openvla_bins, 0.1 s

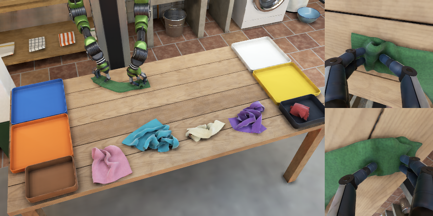R -389 -193 2024, -9 61 79, -79 -52 31, 46, tips 0 -12 145, 12 52 147, -12 51 147. L -156 -161 1993, 20 60 77, -92 39 -7, 29, tips 0 10 145, 12 -36 147, -12 -36 147. Base. Camera 1393, 0 -67 -74

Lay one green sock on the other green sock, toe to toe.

128 128 128 126 130 126 94 128 128 128 128 128 128 128 128 128 128 128 128 126 124 132 60 128 128 128 128 128 128 128 128 128 128 128 128
